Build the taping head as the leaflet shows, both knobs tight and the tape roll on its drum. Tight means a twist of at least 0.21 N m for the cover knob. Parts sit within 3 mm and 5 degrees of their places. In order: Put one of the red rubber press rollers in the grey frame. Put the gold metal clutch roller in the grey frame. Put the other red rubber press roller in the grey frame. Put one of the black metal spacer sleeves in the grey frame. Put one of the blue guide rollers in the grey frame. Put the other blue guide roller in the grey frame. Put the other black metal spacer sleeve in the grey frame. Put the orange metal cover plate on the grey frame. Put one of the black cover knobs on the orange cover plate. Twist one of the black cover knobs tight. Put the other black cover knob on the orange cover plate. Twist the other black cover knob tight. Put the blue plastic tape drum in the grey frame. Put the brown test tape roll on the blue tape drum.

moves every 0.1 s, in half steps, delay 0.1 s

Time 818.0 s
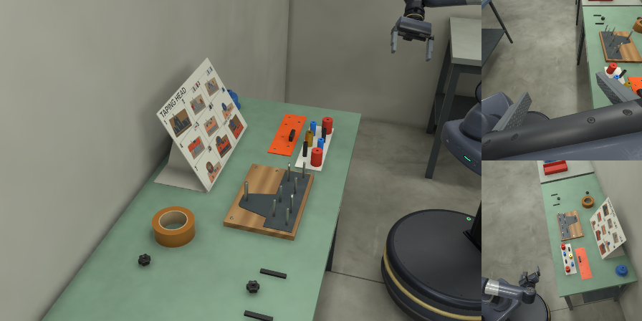C535 R643669641482556419403479507110e715607640

hold
B502502498
B506506495
B512511489
B518517484
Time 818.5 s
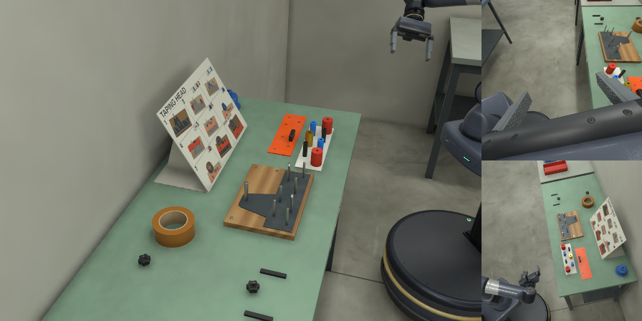C535 R641669640481556419403479509110e713607637

B524523478
B529528473
B535533469
B539536465
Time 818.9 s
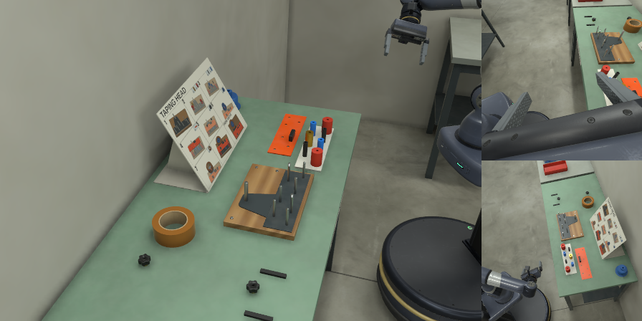C535 R632669633474556421404479516110e704607624

B543540461
B545542459
B549545456
B552546454
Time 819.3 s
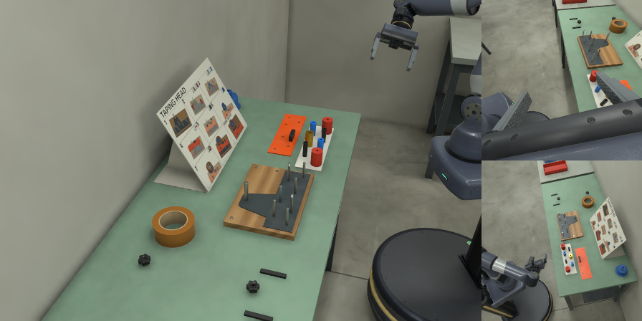C535 R617669623465556425406479528110e687607605

B552547454
B551547454
B552547454
B549545456
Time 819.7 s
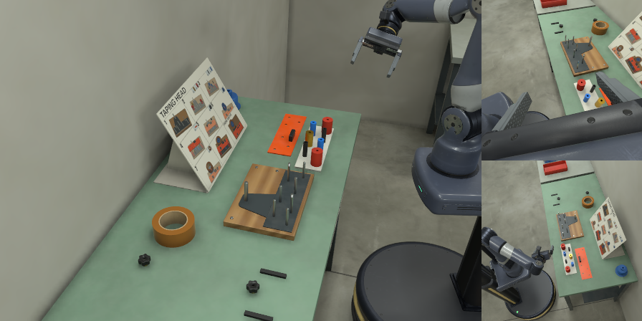C535 R599669613455556431411479541110e666607587

B549545456
B545542460
B542538463
B538535466
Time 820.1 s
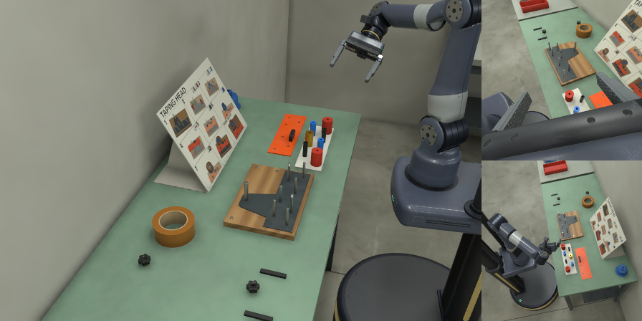C535 R579669607446556438418479553110e645607573

B533530470
B528526474
B522522479
B516516485
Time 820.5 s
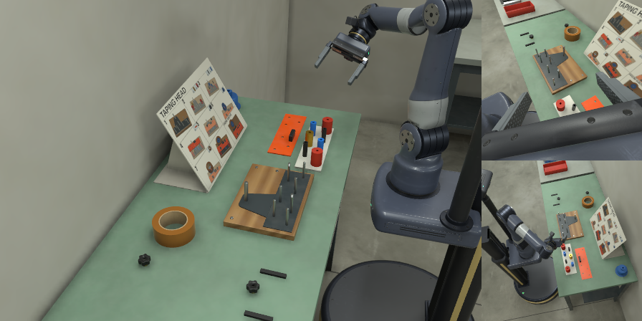C535 R570670606442556442421479558110e631607566

B511510491
B505504496
hold
hold
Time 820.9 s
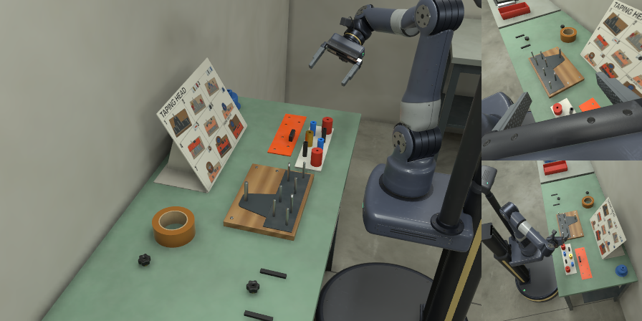C535 R567669605440556443423479560110e627607564

hold
hold
R500514497500506497460
R498530493498514496460
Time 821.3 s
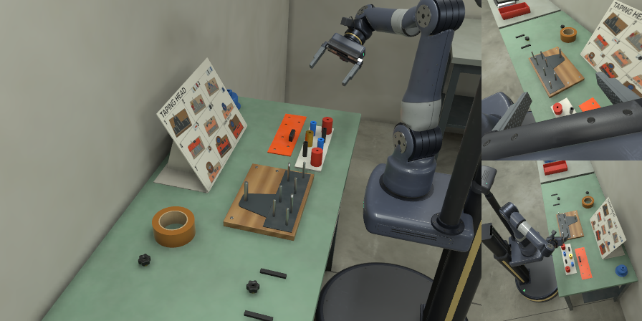C535 R567671605440557444423479561107e627607564

R496554489496526492460
R494576485496536489460
R493588482495542486465
R495594481497546485500
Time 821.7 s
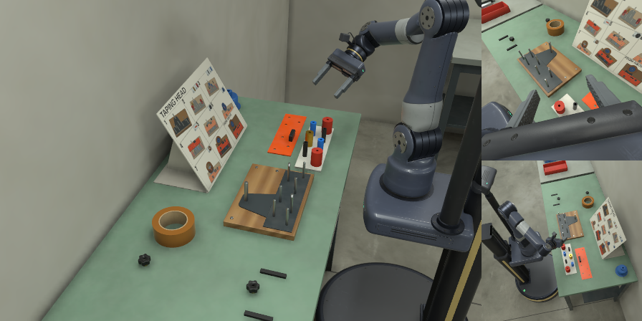C535 R566686602432560458440487579071e629606559

R496594482497546485500
R496596482497546485500
R496594482497546485500
R496596482495546484500
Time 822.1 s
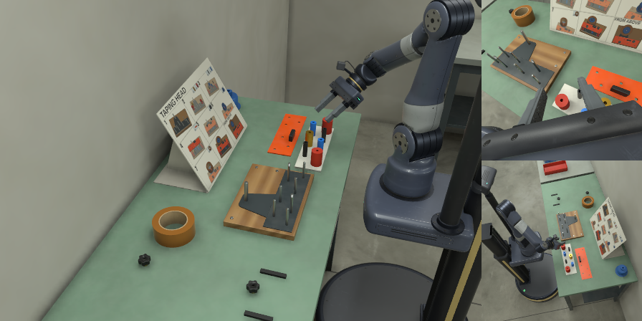C535 R565707598428567480469495595054e630607557

R498592483495544486500
R499588484497542488500
R501566488498530489500
R503540492499518492500
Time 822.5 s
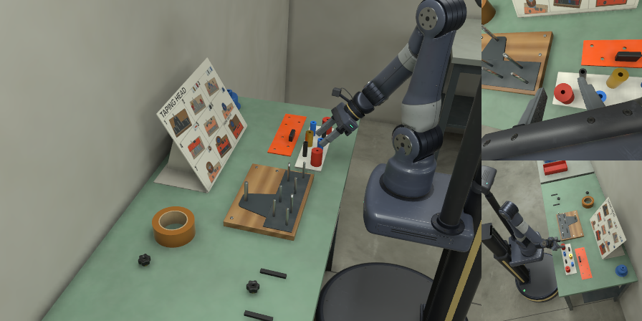C535 R564725594432573499498499600054e626607564

R502518497498510496500
hold
hold
hold
R494508501
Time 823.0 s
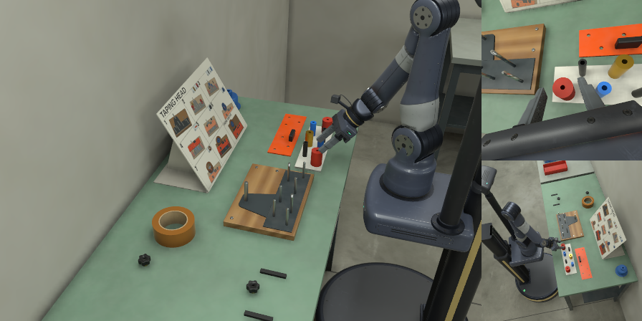C535 R565727594433574501502500600054e624607565

R490520500
R487530500
R488534499
R490532500
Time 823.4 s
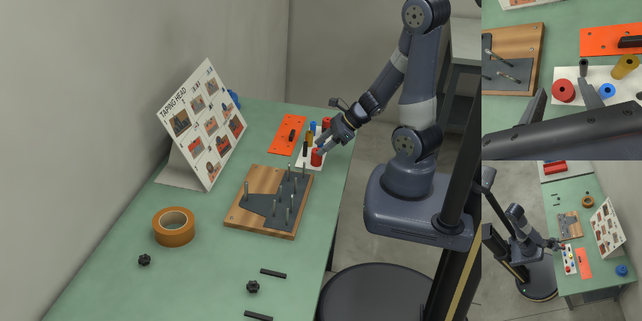C535 R563732594433574501502500600054e616609575

R494524501502500501500
R500514500
hold
hold
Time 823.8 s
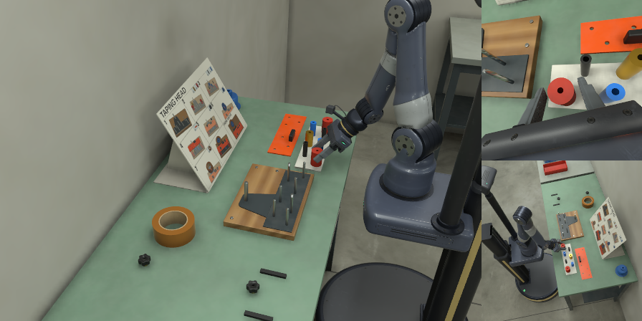C535 R562737594433574502502500600054e612611580

R500498500500500500460
R499498502500500500460
R499500502500500500460
R500500500500500500460
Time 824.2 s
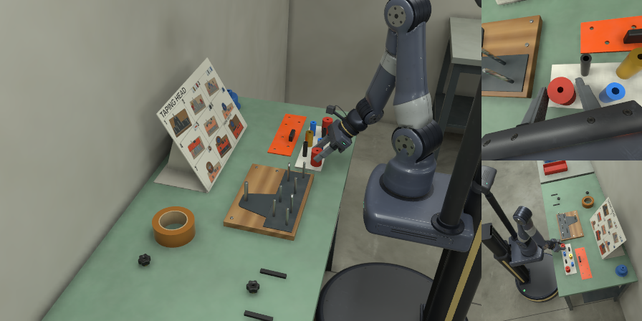C535 R562737594433574502502500600038e612611580

R500500500500500500490
R500500500500500500490
R500500500500500500490
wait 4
R500486500
R500466500
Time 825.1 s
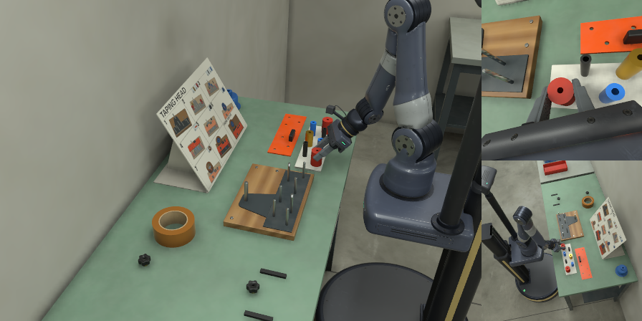C535 R562736594433574502502500600036e613610578

R498438499499498502500
R496416492
R488410476500492500500
R476420456500486500500
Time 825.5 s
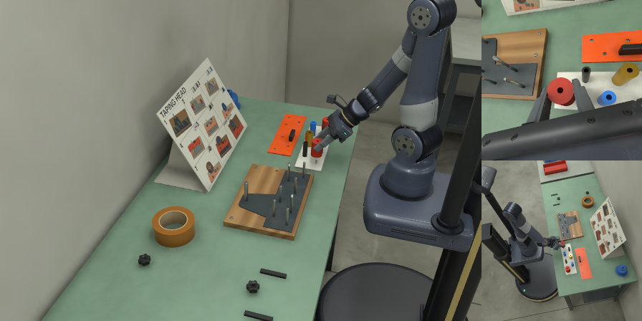C535 R561722592432573500500500600036e631607556

R461448435498478499500
R453472416498472499500
R450490407499468502500
R456496403499468502500
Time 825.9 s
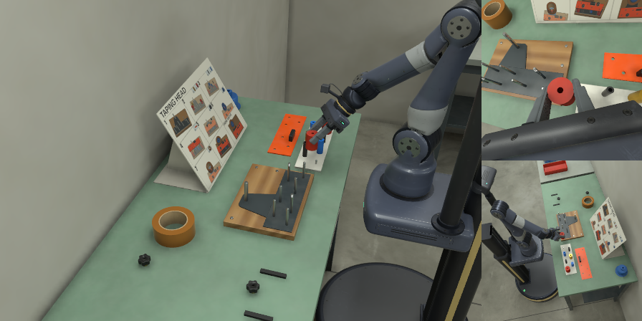C535 R552712577434574489483499598036e639607553

R462500401497468500500
R470500397497466500500
R478500397497464500500
R483500397497464500500
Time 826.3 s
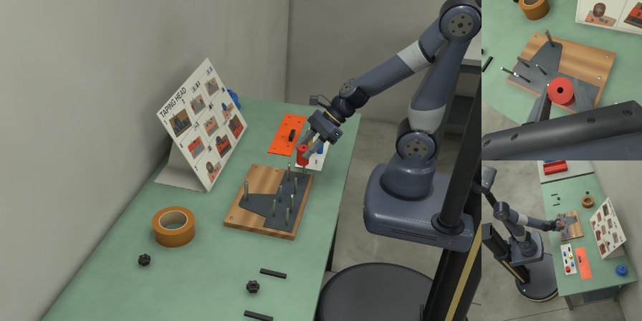C535 R544712556438574473459499591036e636607558

R487500395498464499500
R490500394498464499500
R494500400497466500500
R496500406497468500500
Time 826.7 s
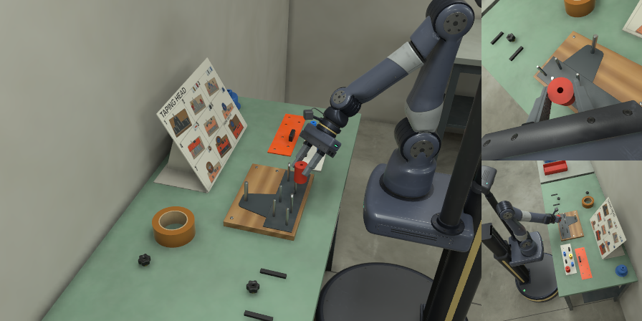C535 R541712533448574458437499577036e629606559

R501500430498476499500
R501502456500484500500
R500502480499492502500
hold
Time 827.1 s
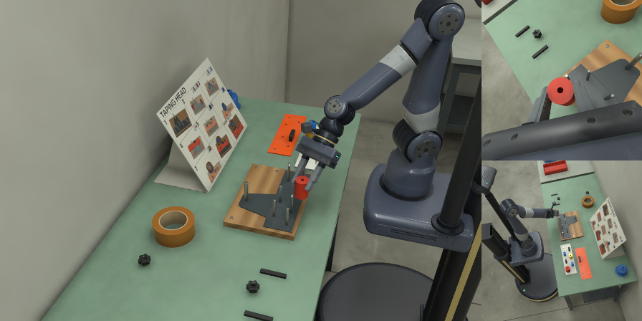C535 R541712519455574450425499566036e624607558

R502500501
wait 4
R500498503
hold
hold
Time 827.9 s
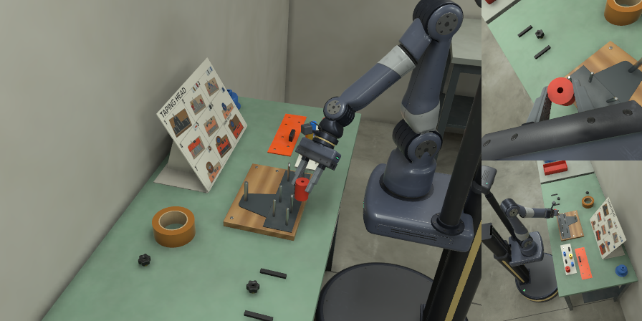C535 R541712520455574450425499566036e624607558

hold
R488502493
R474506485
R461510478
R458514476
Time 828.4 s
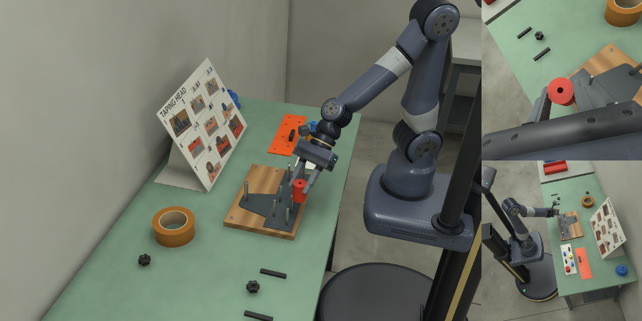C535 R537713517455574450425499566036e617607557

R471516483
R486518492500500500500
R496518499
R499518502
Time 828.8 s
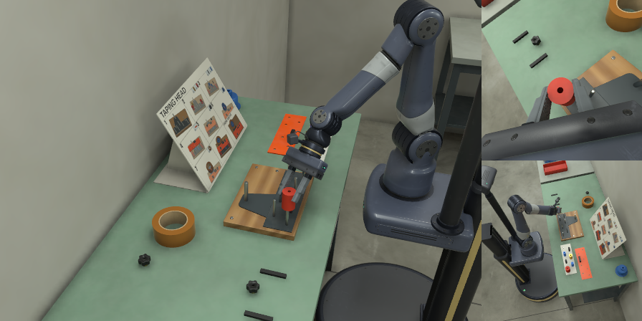C535 R531717514455574450425499566036e610609555

R502528501
R502542501
R502554501
R500556503
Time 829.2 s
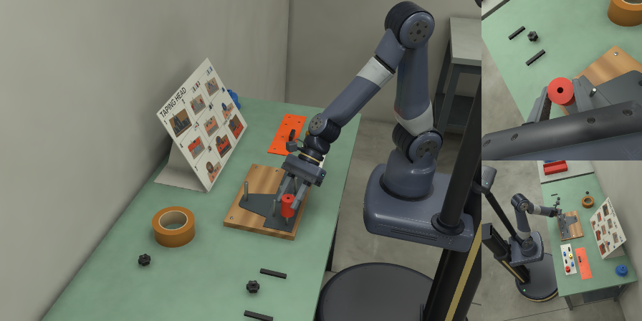C535 R531725514455574450425500566036e601611553

R500544503
R502526501
R502512501
hold
